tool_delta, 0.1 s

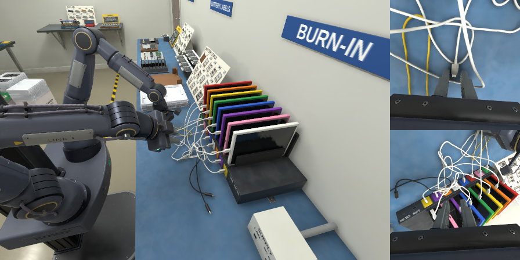R -61 405 450, 46 71 54, -22 -50 84, 20. L -130 591 668, 12 99 -10, -45 -3 -89, 20. Base. Camera 607, 1 64 77, 100 -1 0

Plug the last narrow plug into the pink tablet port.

R500500500 L497499500500500500500
